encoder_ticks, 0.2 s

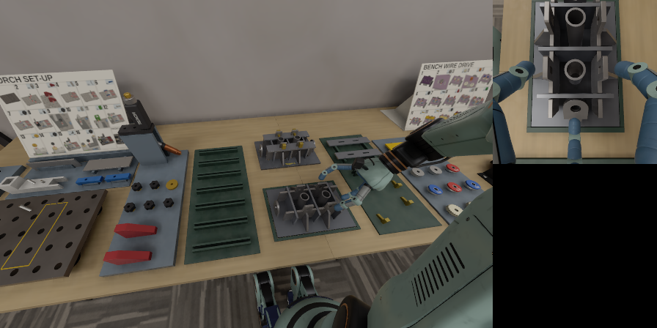R joints 43 6 118 34 78 -30, 280 -114 83, 0 59 -81, 86 -41 -30, 104, tips 0 -60 146, 52 30 146, -52 30 146. Torso joints 146. Base. Camera 60 199 536, 64 -9 -77, -14 -99 0
2538,2111,3390,2430,2939,1710,104,0,-60,146,52,30,146,-52,30,146,146,0,0,2048

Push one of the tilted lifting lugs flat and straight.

2519,2103,3404,2429,2910,1721,105,0,-61,146,52,30,146,-53,30,146,146,0,0,2048
